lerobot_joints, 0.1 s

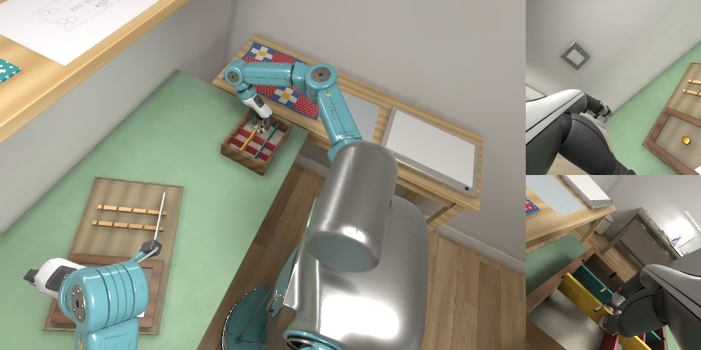R joints 117 61 -129 70 117 -109 -170, 402 -499 879, -5 5 -100, -99 15 6, 0, tips 15 40 125, 21 54 126, 5 55 125. L joints 101 46 -41 109 71 -115 48, 504 260 1157, 0 0 -100, -100 0 0, 96, tips 15 12 123, 21 -106 124, 4 -106 125. Torso joints 231. Base. Camera 273 341 1779, 4 -58 -81, -92 -33 19
{"right_j1.pos": 117.2, "right_j2.pos": 61.3, "right_j3.pos": -129.0, "right_j4.pos": 69.5, "right_j5.pos": 116.5, "right_j6.pos": -109.2, "right_j7.pos": -169.7, "right_grip.pos": 0, "right_thumb_x.pos": 15.0, "right_thumb_y.pos": 40.0, "right_thumb_z.pos": 124.9, "right_index_x.pos": 21.1, "right_index_y.pos": 53.8, "right_index_z.pos": 125.6, "right_middle_x.pos": 4.6, "right_middle_y.pos": 54.7, "right_middle_z.pos": 125.4, "left_j1.pos": 100.7, "left_j2.pos": 46.4, "left_j3.pos": -41.5, "left_j4.pos": 109.1, "left_j5.pos": 70.8, "left_j6.pos": -115.0, "left_j7.pos": 47.6, "left_grip.pos": 100, "left_thumb_x.pos": 15.2, "left_thumb_y.pos": 12.0, "left_thumb_z.pos": 123.1, "left_index_x.pos": 21.2, "left_index_y.pos": -105.7, "left_index_z.pos": 124.2, "left_middle_x.pos": 4.1, "left_middle_y.pos": -106.2, "left_middle_z.pos": 125.3, "t1.pos": 231.1, "forward.pos": 0.0, "left.pos": 0.0, "turn_left.pos": 0.0}

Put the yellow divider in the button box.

{"right_j1.pos": 117.1, "right_j2.pos": 61.3, "right_j3.pos": -128.9, "right_j4.pos": 69.5, "right_j5.pos": 116.6, "right_j6.pos": -109.1, "right_j7.pos": -169.6, "right_grip.pos": 0, "right_thumb_x.pos": 15.8, "right_thumb_y.pos": 52.1, "right_thumb_z.pos": 120.6, "right_index_x.pos": 20.0, "right_index_y.pos": 45.2, "right_index_z.pos": 122.2, "right_middle_x.pos": 4.4, "right_middle_y.pos": 50.4, "right_middle_z.pos": 123.3, "left_j1.pos": 100.7, "left_j2.pos": 46.4, "left_j3.pos": -41.5, "left_j4.pos": 109.1, "left_j5.pos": 70.8, "left_j6.pos": -115.1, "left_j7.pos": 47.6, "left_grip.pos": 100, "left_thumb_x.pos": 15.2, "left_thumb_y.pos": 12.0, "left_thumb_z.pos": 123.1, "left_index_x.pos": 21.2, "left_index_y.pos": -105.7, "left_index_z.pos": 124.2, "left_middle_x.pos": 4.1, "left_middle_y.pos": -106.2, "left_middle_z.pos": 125.3, "t1.pos": 231.1, "forward.pos": 0.0, "left.pos": -0.2, "turn_left.pos": 0.0}
